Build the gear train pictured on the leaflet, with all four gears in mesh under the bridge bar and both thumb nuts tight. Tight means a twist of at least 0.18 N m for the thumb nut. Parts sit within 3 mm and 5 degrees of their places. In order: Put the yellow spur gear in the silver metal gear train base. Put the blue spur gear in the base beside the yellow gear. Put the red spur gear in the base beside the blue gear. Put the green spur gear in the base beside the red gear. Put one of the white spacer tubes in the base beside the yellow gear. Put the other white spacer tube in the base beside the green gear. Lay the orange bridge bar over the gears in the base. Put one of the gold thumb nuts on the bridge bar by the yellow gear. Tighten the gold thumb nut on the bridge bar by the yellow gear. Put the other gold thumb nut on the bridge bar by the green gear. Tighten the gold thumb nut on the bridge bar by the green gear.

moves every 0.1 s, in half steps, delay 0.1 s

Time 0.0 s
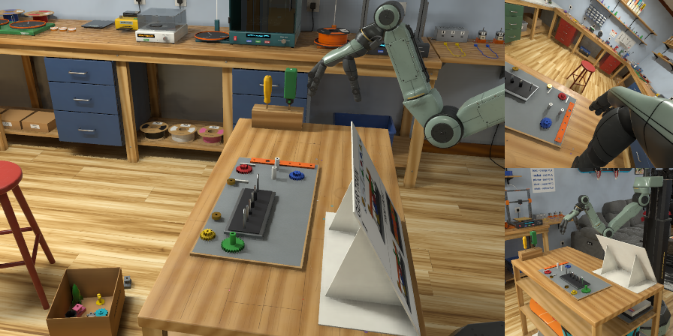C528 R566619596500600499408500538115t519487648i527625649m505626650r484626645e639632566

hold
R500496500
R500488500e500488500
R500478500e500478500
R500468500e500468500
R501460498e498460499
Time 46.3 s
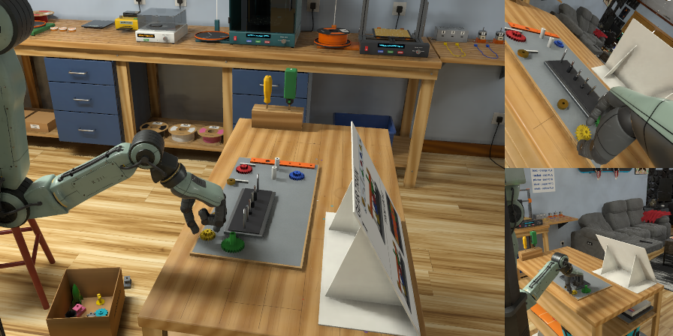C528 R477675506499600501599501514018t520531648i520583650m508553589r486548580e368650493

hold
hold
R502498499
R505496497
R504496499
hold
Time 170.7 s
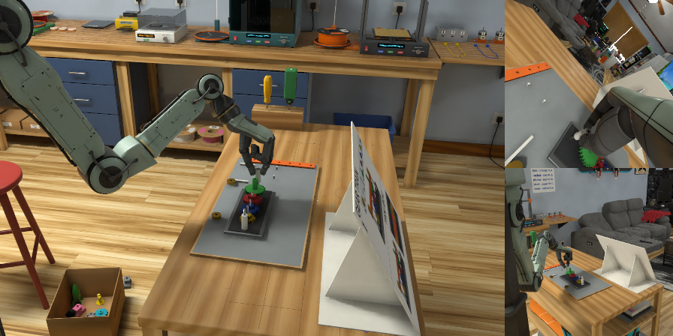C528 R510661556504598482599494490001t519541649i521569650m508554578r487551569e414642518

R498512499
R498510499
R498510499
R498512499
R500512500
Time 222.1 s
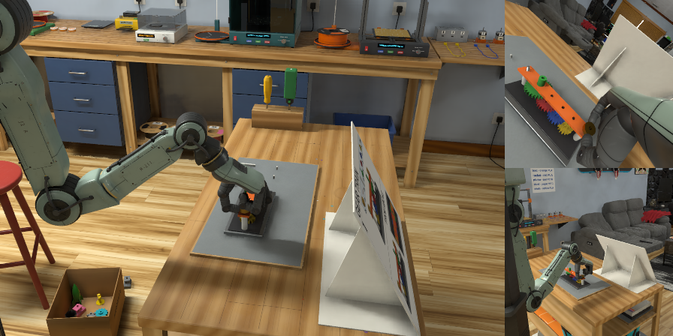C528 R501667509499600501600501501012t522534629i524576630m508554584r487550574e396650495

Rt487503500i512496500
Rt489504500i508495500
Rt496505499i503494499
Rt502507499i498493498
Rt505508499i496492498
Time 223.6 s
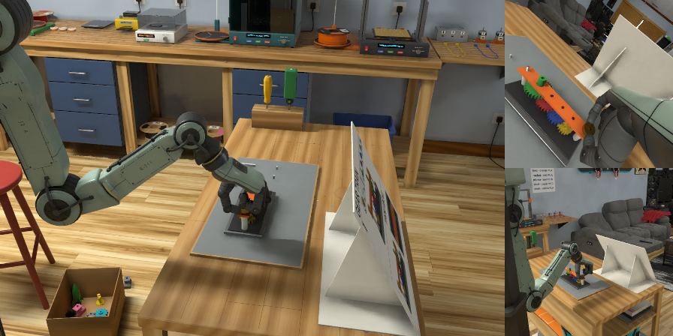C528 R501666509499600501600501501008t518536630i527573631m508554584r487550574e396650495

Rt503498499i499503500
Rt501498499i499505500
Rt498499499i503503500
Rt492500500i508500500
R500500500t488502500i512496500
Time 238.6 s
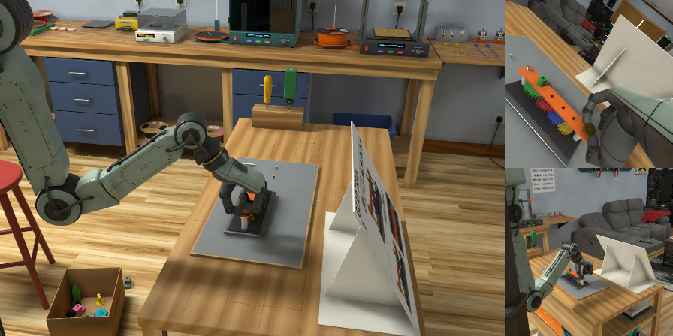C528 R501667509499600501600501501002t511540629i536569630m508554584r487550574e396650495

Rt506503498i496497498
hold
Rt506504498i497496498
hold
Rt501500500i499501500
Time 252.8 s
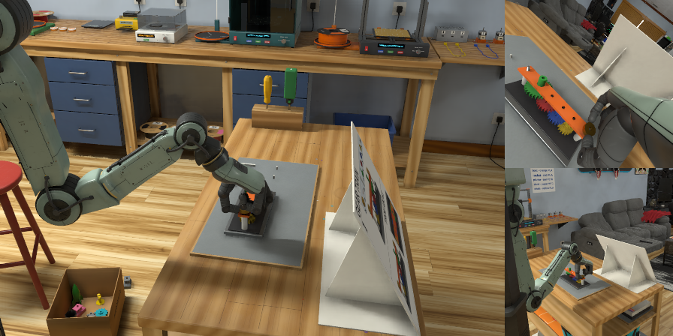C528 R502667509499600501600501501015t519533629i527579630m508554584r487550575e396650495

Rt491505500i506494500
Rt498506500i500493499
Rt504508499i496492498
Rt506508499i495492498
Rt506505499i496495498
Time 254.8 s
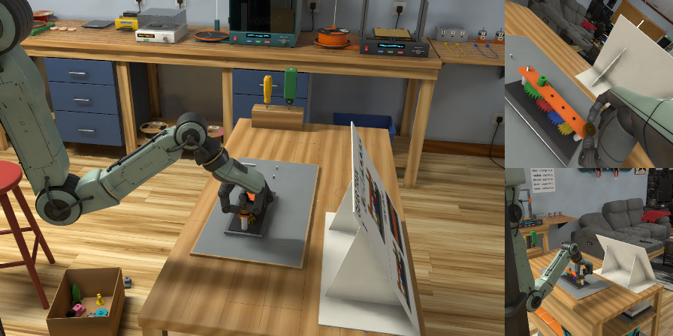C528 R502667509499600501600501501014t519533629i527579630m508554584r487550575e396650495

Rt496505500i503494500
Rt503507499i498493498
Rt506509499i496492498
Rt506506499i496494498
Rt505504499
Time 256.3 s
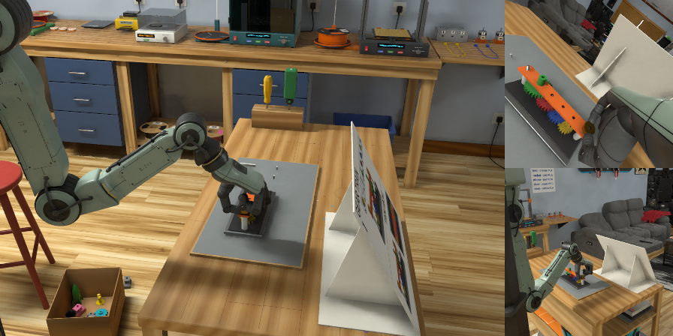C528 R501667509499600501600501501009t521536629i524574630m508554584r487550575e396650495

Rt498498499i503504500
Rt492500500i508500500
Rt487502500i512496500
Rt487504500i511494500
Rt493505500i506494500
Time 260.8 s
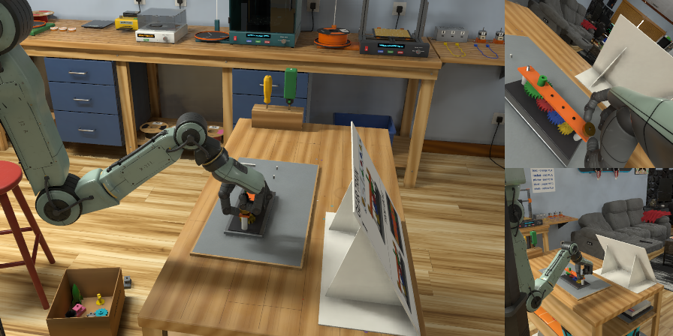C528 R501667509499600501600501501011t508535629i537575631m508554584r487550575e396650495

Rt506509498i496492497
Rt507506499i496494498
Rt505504499
Rt506503499i496497498
Rt506502499i495497498
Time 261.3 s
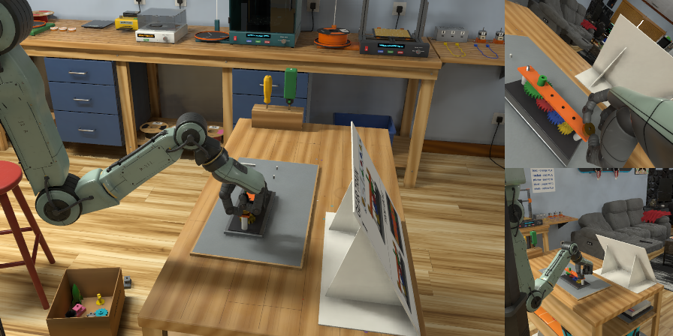C528 R501667509499600501600501501001t510541629i536569630m508554584r487550575e396650495

Rt507502498i494497498
Rt508503498i494497498
Rt509504498i494497498
Rt509504498i495497498
Rt508505497
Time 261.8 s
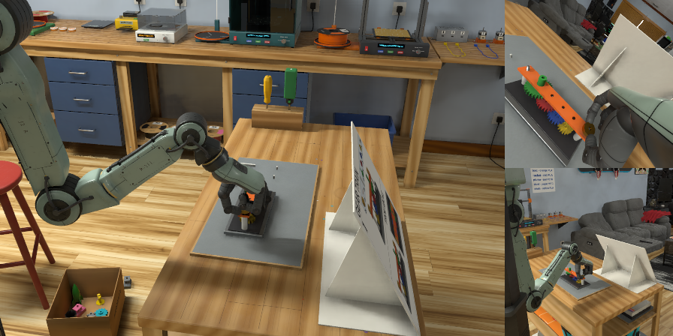C528 R501667509499600501600501501007t516537629i528573631m508554584r487550575e396650495

Rt504498499i498501500
Rt502498499i499504500
Rt501497499i499505499
Rt499498500i502504500
Rt493500500i507501500
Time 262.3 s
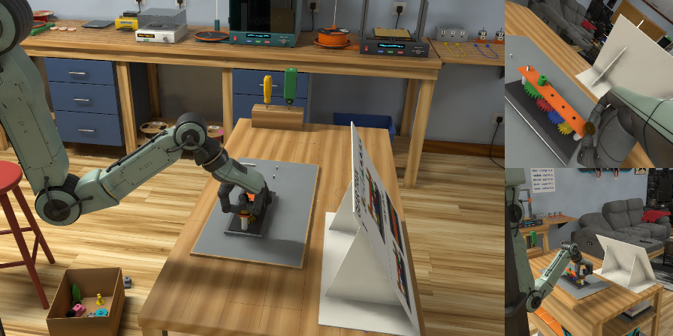C528 R501667509499600501600501501012t522534629i524577631m508554584r487550575e396650495

Rt488502500i512497500
Rt487504500i512494500
Rt492505500i507494500
Rt499506499i501494499
Rt504508499i496492498
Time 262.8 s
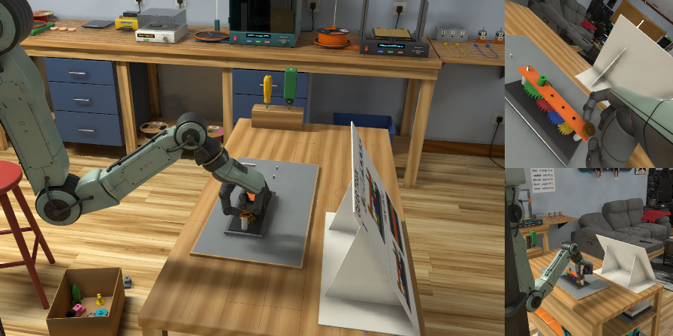C528 R501667509499600501600501501008t507536629i538574630m508554584r487550575e396650495

Rt506508499i495492498
Rt505505499i496495498
Rt505503499i496497498
R500502500t506503498i495497498
Rt507502498i495497498
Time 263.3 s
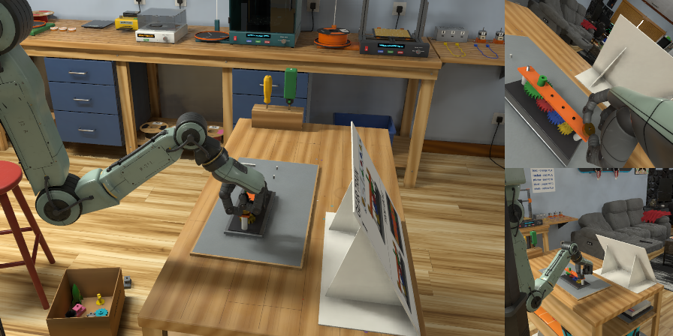C528 R501667509499600501600501501002t510541629i535569630m508554584r487550575e396650495

Rt508503498i495497498
Rt509503498i495497498
Rt509504498i495497498
Rt508504497i495496497
Rt506505497
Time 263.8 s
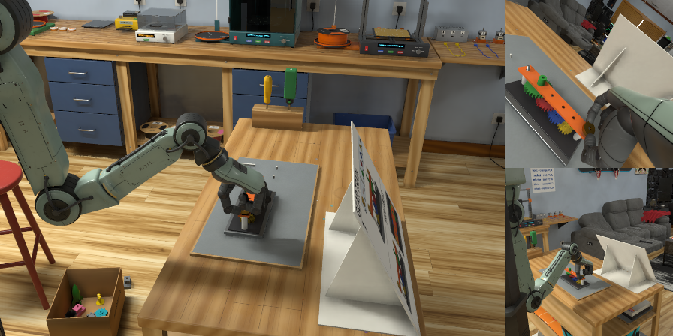C528 R501667509499600501600501501008t518537629i527573631m508554584r487550575e396650495

Rt503498500i499502500
Rt501497499i500505500
Rt500497499i501505500
Rt496498500i505503500
Rt490501500i510498500
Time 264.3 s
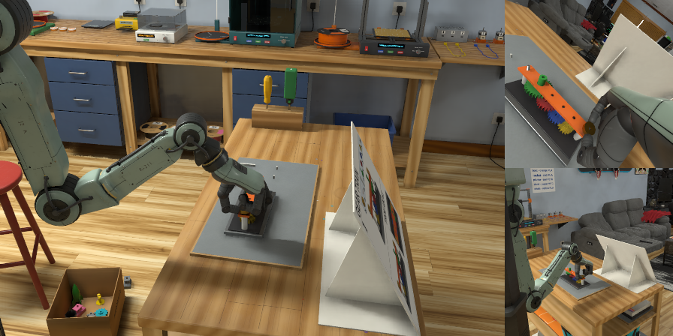C528 R501667509499600501600501501014t522533628i524578630m508554584r487550575e396650495

Rt486503500i512495500
Rt489505500i509494500
Rt496506500i503494500
Rt502507499i498493498
Rt505508499i495492498
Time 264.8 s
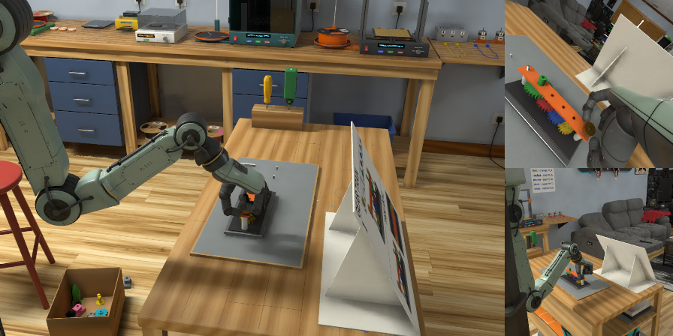C528 R501667509499600501600501501007t507537629i538573630m508554584r487550575e396650495

Rt506505499
hold
Rt506503499i496497498
Rt507502498i495497497
Rt508502498i494498497
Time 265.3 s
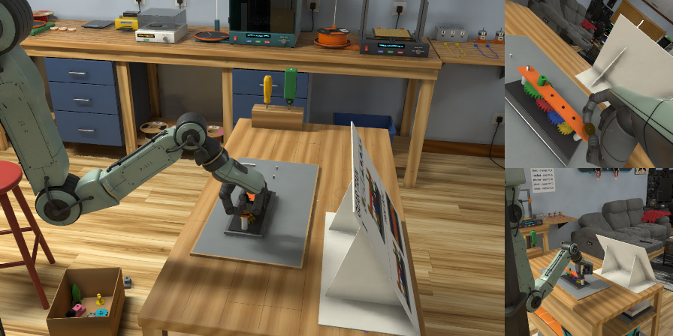C528 R501667509499600501600501501002t510540629i535570630m508554584r487550575e396650495

Rt509503498i495497498
Rt509504498i495497498
Rt508504498i495496498
Rt507505497
Rt503498499i497501500
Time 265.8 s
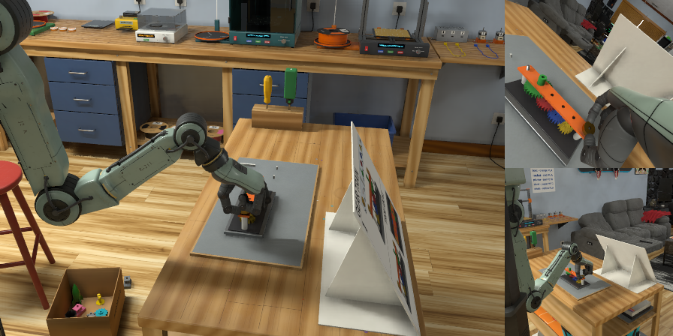C528 R501667509499600501600501501008t519537629i526574630m508554584r487550575e396650495

Rt502497499i499504500
Rt502497499i500505500
Rt498498500i503504500
Rt492500500i508500500
Rt487502500i512496500
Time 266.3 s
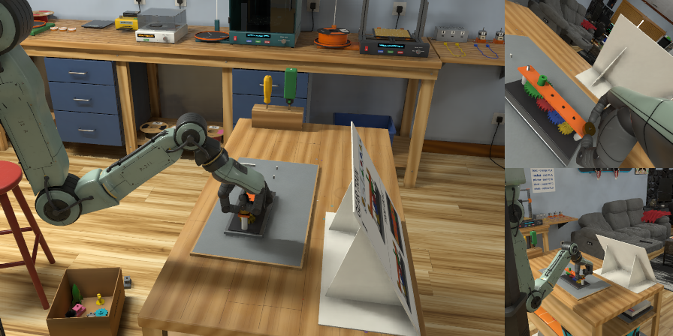C528 R501667509499600501600501501015t522532629i525579630m508554584r487550575e396650495

Rt487505500i511494500
Rt493505500i506494500
Rt500507500i500494499
Rt505508499i496492498
Rt506508498i495493497
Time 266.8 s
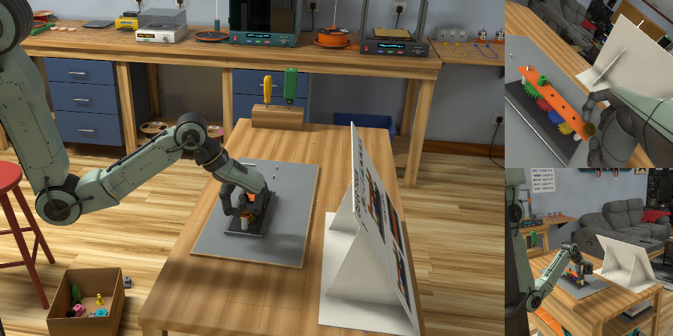C528 R501667509499600501600501501005t507538629i538571630m508554584r487550575e396650495

Rt505504499i496496498
Rt506503499
Rt507502498i496497498
Rt508502498i495497498
Rt508503498i494497498
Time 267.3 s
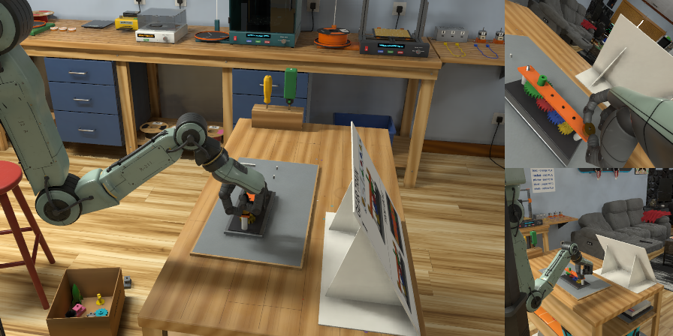C528 R501667509499600501600501501003t511540629i534570630m508554584r487550575e396650495

Rt508504498i494497498
Rt509504497i495497497
Ri496496497
hold
Rt502498499i498503500
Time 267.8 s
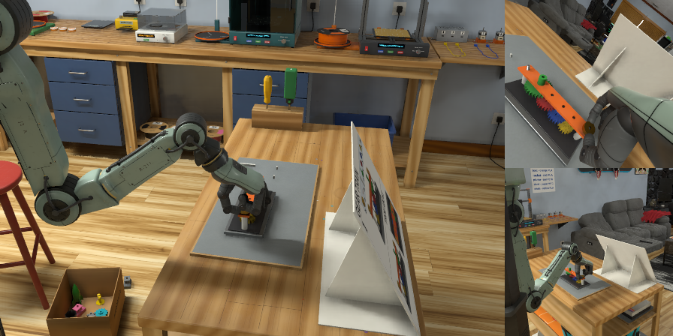C528 R501667509499600501600501501008t519537629i526574630m508554584r487550575e396650495

Rt502496499i500505500
Rt500497499i502505500
Rt494499500i506502500
Rt488501500i510498500
Rt486504500i512494500
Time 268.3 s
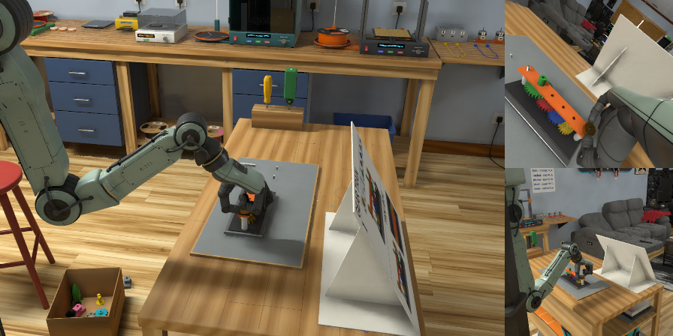C528 R501667509499600501600501501015t522533628i525579630m508554584r487550575e396650495

Rt491505500i508494500
Rt497506500i502494499
Rt503508499i497493498
Rt506508499i495492498
Rt506505499
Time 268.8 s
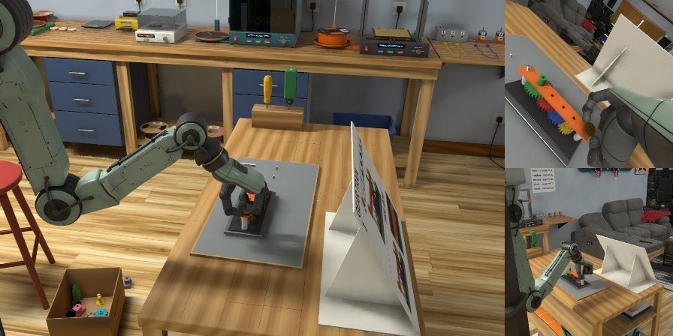C528 R501667509498600501600501501003t508540628i537570629m508554584r487550575e396650495

Rt506503499i497496499
Rt506503499i496497498
Rt507502498i495497497
Rt508503498i494498498
Rt509503498i494497498
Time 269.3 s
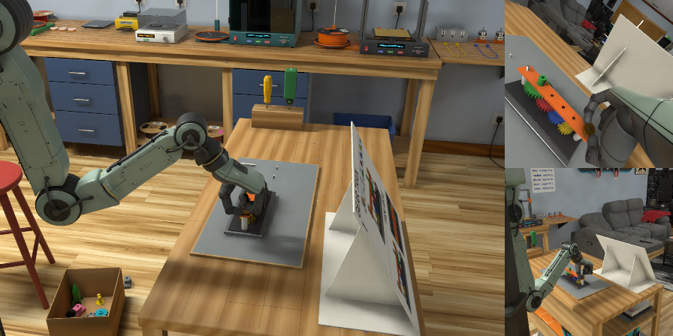C528 R502667509499600501600501501003t511540629i534570630m508554584r487550575e396650495

Rt509504498i495497498
Rt509504498i496496498
Rt507505497i497495498
Rt503498499i497502500
Rt502497499i499505500
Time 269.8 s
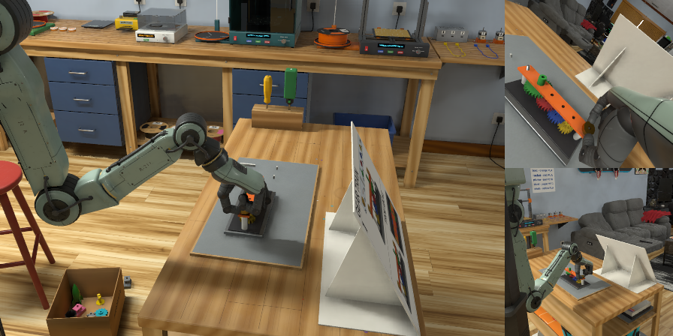C528 R501667508499600501600501501009t521536630i525574630m508554584r487550575e396650495

Rt501497499i501505500
Rt497499500i505503500
Rt490501500i509499500
Rt486503500i512496500
Rt488504500i510495500
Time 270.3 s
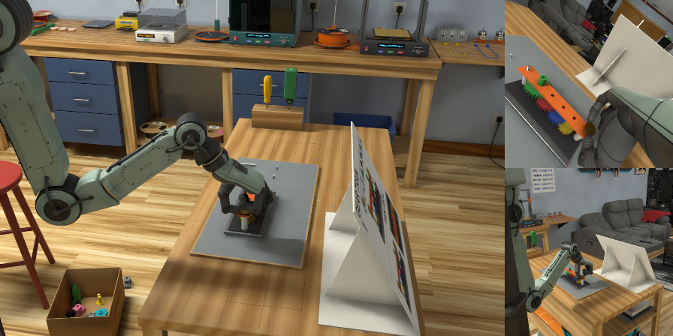C528 R501667509499600501600501501014t518533629i529579631m508554584r487550575e396650495

Rt495505500i504494500
Rt502507499i499493498
Rt505509498i495492497
Rt506506499i495494498
Rt505504499
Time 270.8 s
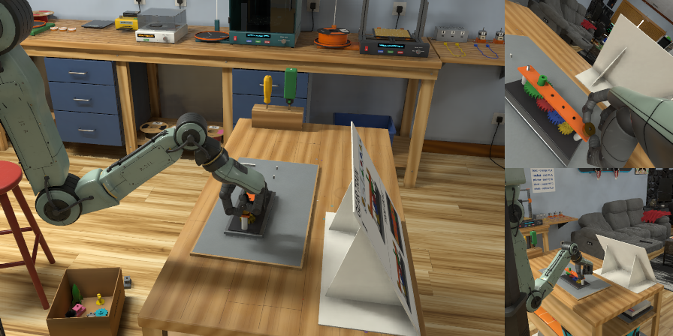C528 R501667509498600501600502501002t509541628i536569629m508554584r487550575e396650495

Rt506503499
Rt507503498i496497498
Rt508502498i495497498
Rt508503498i494497498
Rt509504498i495497498
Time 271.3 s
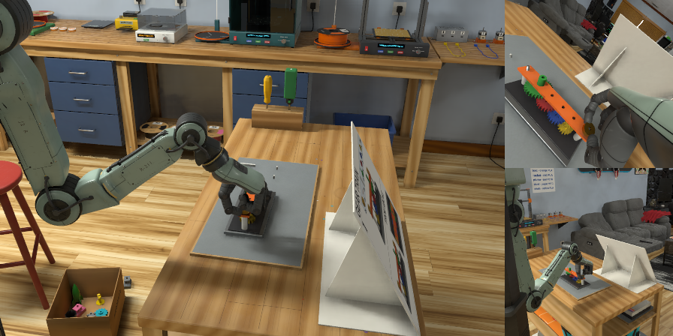C528 R501667509499600501600501501005t513538629i532571630m508554584r487550575e396650495

Rt509504497i495496497
Rt508505497i496495497
Rt504498500i497501500
Rt502498499i499503500
Rt501497499i500505500
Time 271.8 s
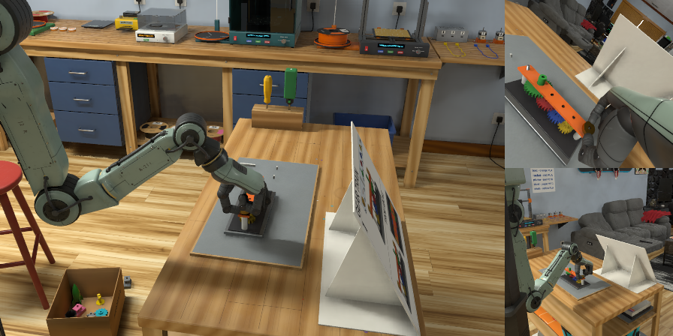C528 R501667508499600501600501501009t521535629i524574630m508554584r487550575e396650495

Rt499498499i502504500
Rt493500500i507501500
Rt488502500i512497500
Rt487504500i512494500
Rt492505500i507494500
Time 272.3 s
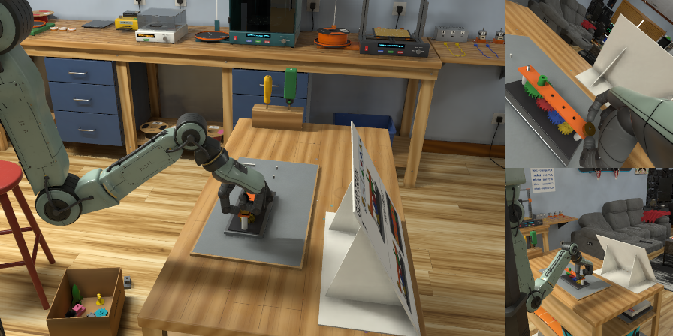C528 R501667509499600501600501501013t515533629i532578631m508554584r487550575e396650495

Rt499506500i501494499
Rt504508499i496493498
Rt506508498i495492497
Rt505505499i496495498
Rt505503498i496496498
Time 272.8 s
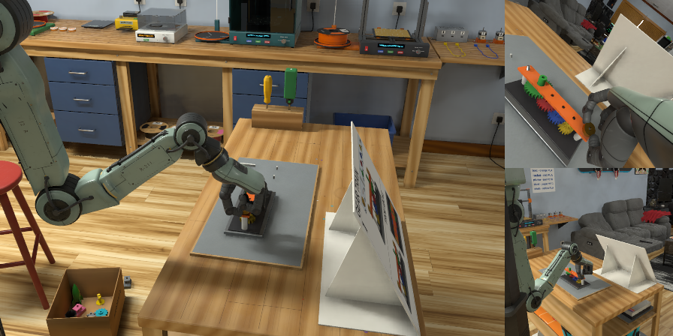C528 R501667509498600501600502501002t509541629i536569630m508554584r487550575e396650495

Rt506503498i495497498
Rt507502498i495497498
Rt509503498i495497498
Rt509504498i495497498
Rt509504498i495497498
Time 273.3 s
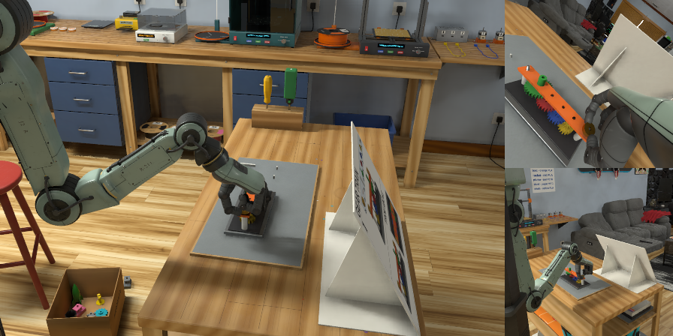C528 R501667509499600501600501501006t514538629i531572630m508554584r487550575e396650495

Rt508505497i495496497
Rt507505497
Rt503498499i498502500
Rt502497499i500505500
Rt500497499i501505500
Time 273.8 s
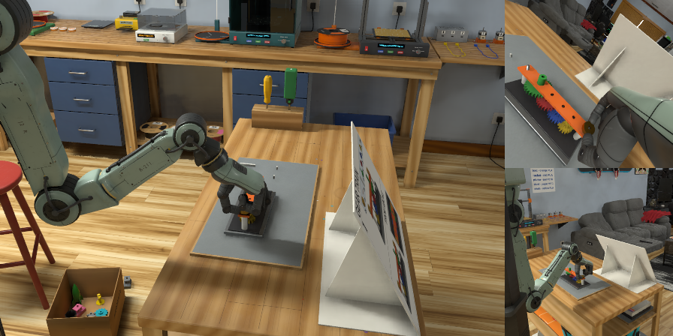C528 R501667508499600501600501501010t522535629i524575630m508554584r487550575e396650495

Rt495499500i505502500
Rt489501500i510498500
Rt486503500i512495500
Rt490505500i509494500
Rt496506500i503494500
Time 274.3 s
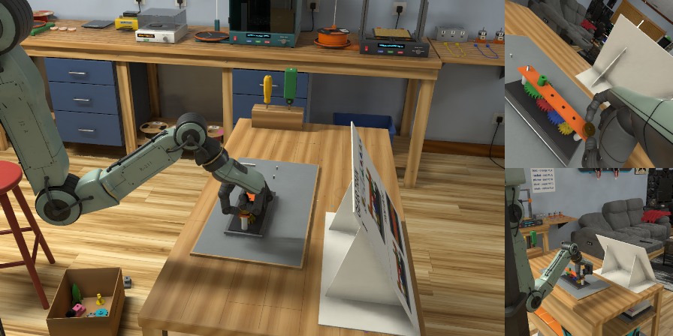C528 R501667509499600501600501501012t511534629i534577630m508554584r487550575e396650495

Rt502507499i498493498
Rt506508498i496492497
Rt506505499i496494498
R500500500t506504499i496496498
Rt506503499
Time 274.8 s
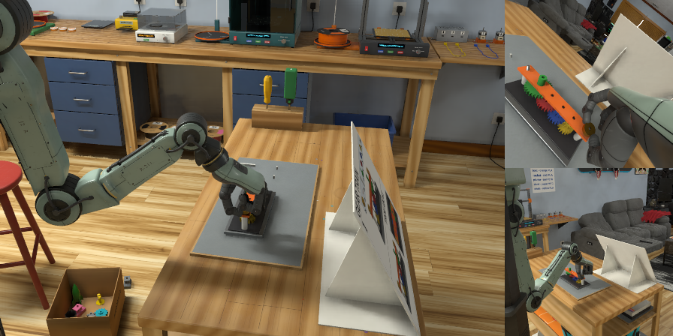C528 R501667509498600501600502501002t509541629i536569630m508554584r487550575e396650495

Rt507503498i495497498
Rt508503498i494497498
Rt509503498i494497498
Rt509504497i494497497
Rt509505497i495496497
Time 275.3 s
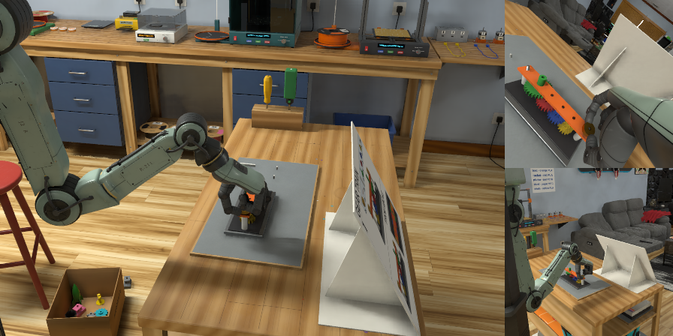C528 R501667509499600501600501501006t514538629i531572631m508554584r487550575e396650495

Rt508505497
Rt503498500i498501500
Rt502497499i500504500
Rt501497499i500505500
Rt498498499i503503500
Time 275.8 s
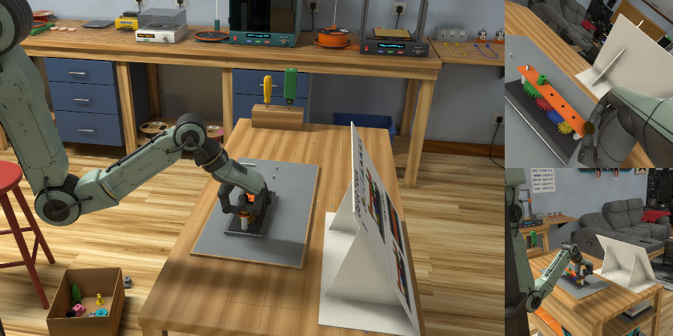C528 R501667508499600501600501501011t521534629i524576630m508554584r487550575e396650495

Rt492500500i508500500
Rt487502500i512496500
Rt487504500i511495500
Rt493505500i506494500
Rt500507500i500493499
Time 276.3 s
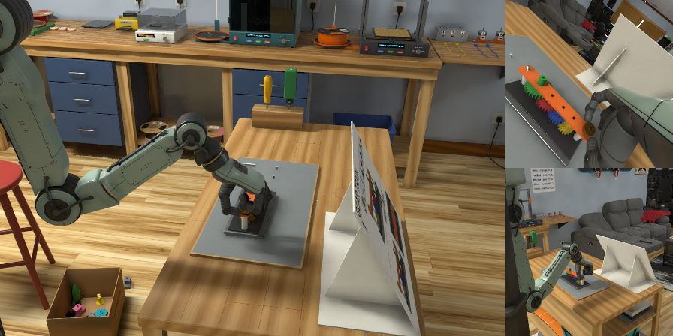C528 R501667509499600501600501501011t509535629i536575630m508554584r487550575e396650495

Rt505509499i496492498
Rt506508499i495493498
Rt506505499i496495498
Rt506503499i496496498
Rt507503498i495497497
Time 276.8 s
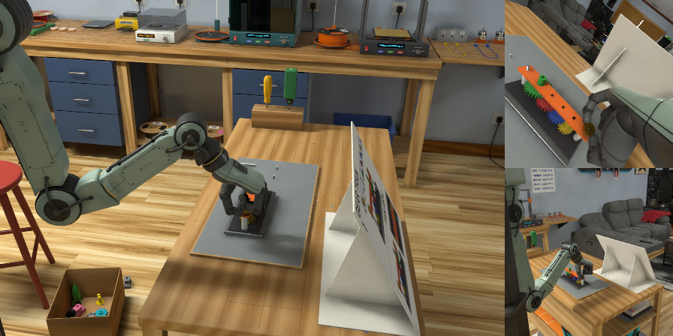C528 R501667509499600501600501501002t509541629i536570630m508554584r487550575e396650495

Rt508503497i495497497
Rt509503497i494497497
Rt509504498i494497498
Rt509504498i495496498
Rt508505498i496495498
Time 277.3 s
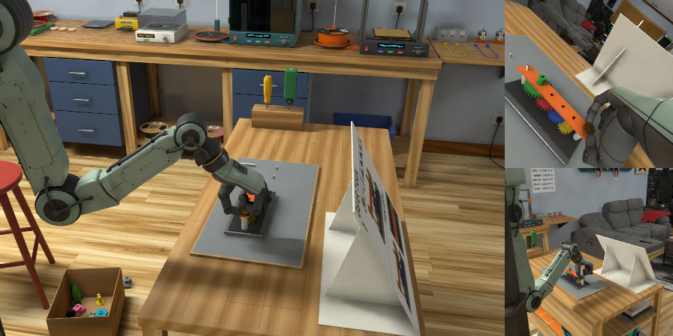C528 R501667508498600501600502501007t516537629i528573630m508554584r487550575e396650495

hold
Rt503498499i499503500
Rt501497499i500506500
Rt500497499i502505500
Rt495499500i506502500
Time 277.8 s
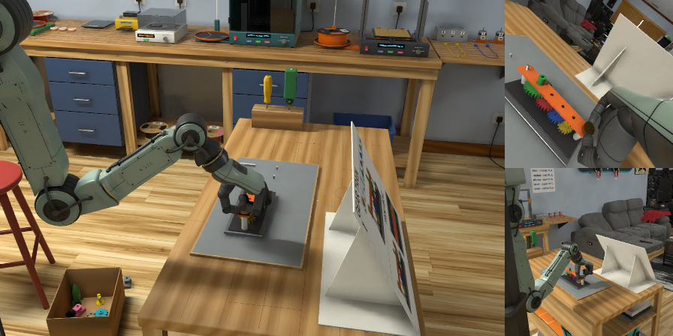C528 R501667509499600501600501501012t521534629i524577630m508554584r487550575e396650495

Rt489501500i511497500
Rt486504500i512495500
Rt490505500i508494500
Rt498506499i502494499
Rt504508499i497492498
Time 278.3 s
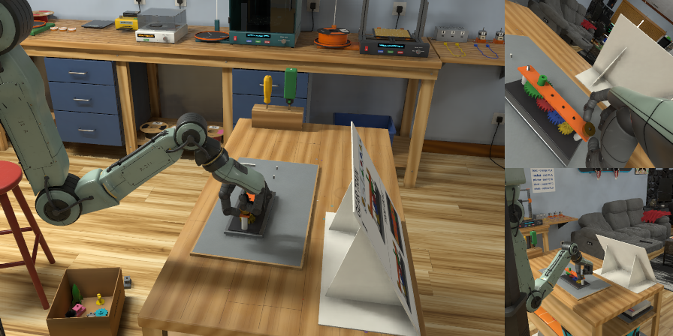C528 R501667509499600501600501501009t507536629i538574631m508554584r487550575e396650495

Rt506508499i495492498
Rt506505499
Ri496496498
Rt506503498i495496497
Rt507503498i494497497
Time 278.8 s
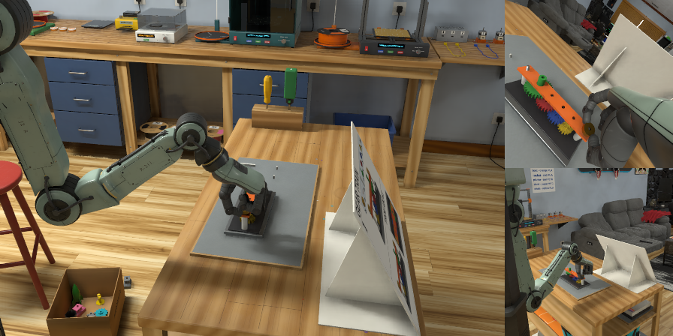C528 R501667509499600501600501501002t510540629i536570631m508554584r487550575e396650495

Rt509503498i495497497
Rt510504498i495497498
Rt509504498i495496498
Rt508504498i495495498
Rt507505497
